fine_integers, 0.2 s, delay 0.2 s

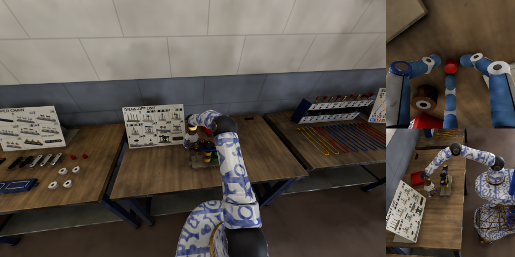R 623 106 878, -1 0 -100, 84 54 -1, 36, tips 0 -26 147, 22 13 146, -22 13 146. Base. Camera 23 145 1623, 73 -6 -68, -8 -100 0
62269,10581,87829,-15114,-27468,92,3566,0,-2618,14671,2247,1303,14624,-2202,1255,14632,0,0,0

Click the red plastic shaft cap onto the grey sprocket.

62264,10595,87865,-15123,-27478,74,2047,0,-2118,14671,1347,803,14624,-1602,905,14632,15,-3,0
